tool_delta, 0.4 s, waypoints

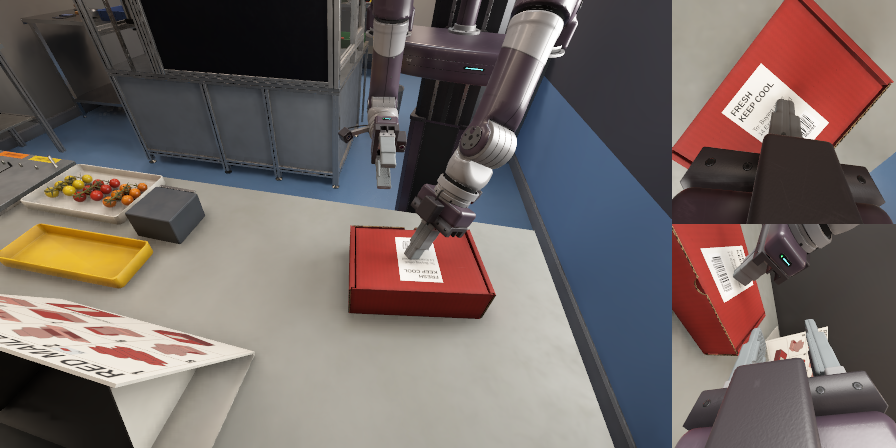R 102 335 516, -5 22 -97, 0 -98 -22, 50. L 151 430 390, -39 90 -20, -45 0 89, 0. Base. Camera 527, 0 68 74, 100 0 0

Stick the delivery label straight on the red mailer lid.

R497502501499500500500 L495513492500500500500 B500500500
